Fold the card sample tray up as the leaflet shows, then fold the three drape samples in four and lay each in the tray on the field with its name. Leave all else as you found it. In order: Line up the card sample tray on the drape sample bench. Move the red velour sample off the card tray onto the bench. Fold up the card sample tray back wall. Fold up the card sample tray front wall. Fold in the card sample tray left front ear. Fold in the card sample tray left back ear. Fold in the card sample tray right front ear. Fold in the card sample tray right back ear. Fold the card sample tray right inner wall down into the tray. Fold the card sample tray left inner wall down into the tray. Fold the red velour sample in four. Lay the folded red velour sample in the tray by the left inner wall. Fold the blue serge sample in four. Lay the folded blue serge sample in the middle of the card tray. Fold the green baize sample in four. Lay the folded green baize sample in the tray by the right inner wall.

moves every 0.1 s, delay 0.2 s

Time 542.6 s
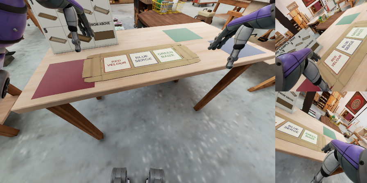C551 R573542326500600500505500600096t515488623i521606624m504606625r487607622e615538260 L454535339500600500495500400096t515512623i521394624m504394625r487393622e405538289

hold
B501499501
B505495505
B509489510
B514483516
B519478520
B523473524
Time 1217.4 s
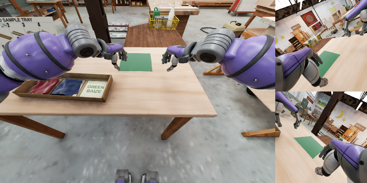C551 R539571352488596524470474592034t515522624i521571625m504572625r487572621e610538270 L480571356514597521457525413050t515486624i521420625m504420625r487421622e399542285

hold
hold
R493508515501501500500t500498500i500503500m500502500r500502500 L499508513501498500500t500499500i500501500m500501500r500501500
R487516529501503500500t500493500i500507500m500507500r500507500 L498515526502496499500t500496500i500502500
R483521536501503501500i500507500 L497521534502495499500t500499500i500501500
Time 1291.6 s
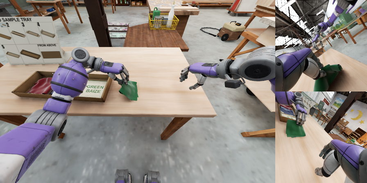C551 R560579327492599511447486583040t515520624i521574625m504575625r487575622e623534243 L482588337548587495413548509000t517465625i521449626m502452626r488453622e421580278

hold
hold
hold
hold
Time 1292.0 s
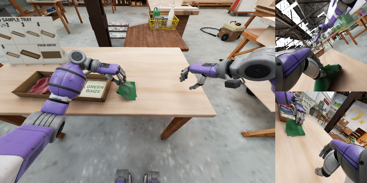C551 R560579327492599511447486583040t515520624i521574625m504575625r487575622e623534243 L481588337550587495414550509000t517465625i521449626m502452626r488453622e421580278

L501499500
hold
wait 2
L495496499500500503500
L491492499500500505500
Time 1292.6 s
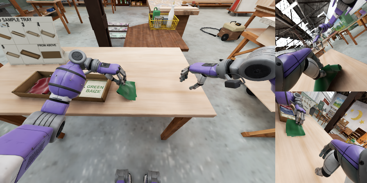C551 R560579327492599511447486583040t515520624i521574625m504575625r487575622e623534243 L481588337549587495414550509000t517465625i521449626m502452626r488453622e421580278

L489490500501500506500
L489491500500500506500
L488490500500500507500
L489490499500500506500
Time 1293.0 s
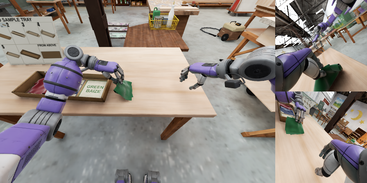C551 R560579327492599511447486583040t515520624i521574625m504575625r487575622e623534243 L477585337542590496410543509000t517465625i521449626m502452626r488453622e418577279

L493494500501500504500
L498498500
hold
hold
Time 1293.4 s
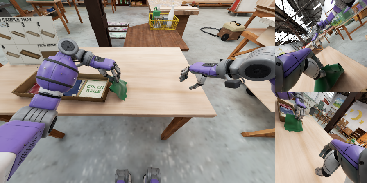C551 R560579327492599511447486583040t515520624i521574625m504575625r487575622e623534243 L474582337537593497408537509000t517465625i521449626m502452626r488453622e416575280

B500501500
B500505500
B501512500
B501520500
B501526500
